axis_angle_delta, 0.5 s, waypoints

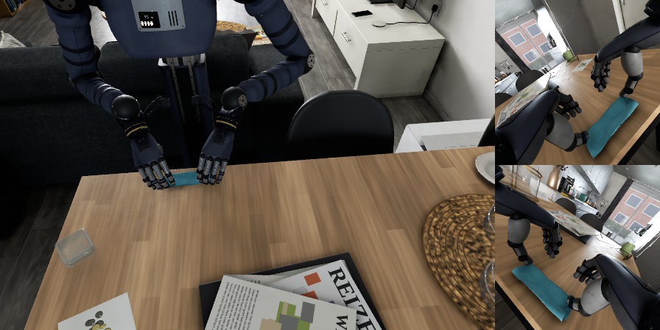R 358 -27 44, 18 26 -95, 92 30 26, 36, tips 15 22 124, 21 73 125, 4 73 125, -13 73 121, -28 75 109. L 355 80 43, 19 -26 -95, -92 30 -26, 37, tips 15 -21 124, 21 -73 125, 4 -73 125, -13 -73 122, -28 -75 109. Camera 985 172 722, -69 3 -72, 7 100 -3

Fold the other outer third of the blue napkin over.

right position: 2.7 -5.0 6.4; rotation: 0.00 -1.00 -0.01 7.3; gripper: 4.0; thumb: 0.0 -0.2 0.0; index: 0.0 0.2 0.0; middle: 0.0 0.2 0.0; ring: 0.0 0.2 0.0; little: 0.0 0.1 0.0
left position: 2.7 4.9 6.5; rotation: 0.01 -1.00 -0.06 7.3; gripper: 4.0; thumb: 0.0 0.2 0.0; index: 0.0 -0.1 0.0; middle: 0.0 -0.1 0.0; ring: 0.0 -0.1 0.0; little: 0.0 -0.1 0.0
